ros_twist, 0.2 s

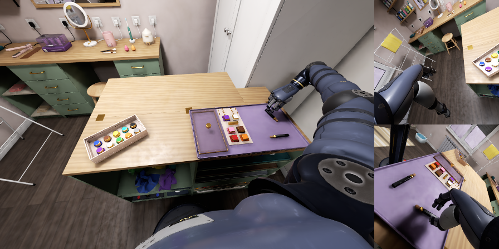R 397 -644 49, 0 0 -100, 7 100 0, 23, tips 15 28 125, 24 66 126, 6 67 125, -10 40 66, -22 39 60. L 380 420 310, 0 0 -100, -97 -26 0, 96, tips 15 12 123, 21 -106 124, 4 -106 125, -13 -107 122, -28 -104 102. Camera 119 -29 533, 58 -23 -78, -37 -93 0

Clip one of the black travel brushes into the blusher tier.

right_twist: {linear: {x: -0.030, y: 0.001, z: -0.062}, angular: {x: -0.03, y: 0.01, z: 0.03}}
right_gripper: {position: 0.024}
right_thumb: {thumb_x: 0.000, thumb_y: 0.000, thumb_z: 0.000}
right_index: {index_x: 0.000, index_y: 0.000, index_z: 0.000}
right_middle: {middle_x: 0.000, middle_y: 0.000, middle_z: 0.000}
right_ring: {ring_x: 0.000, ring_y: 0.000, ring_z: 0.000}
right_little: {little_x: 0.000, little_y: 0.000, little_z: 0.000}
left_twist: {linear: {x: 0.000, y: 0.000, z: 0.000}, angular: {x: 0.00, y: 0.00, z: 0.00}}
left_gripper: {position: 0.096}
left_thumb: {thumb_x: 0.000, thumb_y: 0.000, thumb_z: 0.000}
left_index: {index_x: 0.000, index_y: 0.000, index_z: 0.000}
left_middle: {middle_x: 0.000, middle_y: 0.000, middle_z: 0.000}
left_ring: {ring_x: 0.000, ring_y: 0.000, ring_z: 0.000}
left_little: {little_x: 0.000, little_y: 0.000, little_z: 0.000}
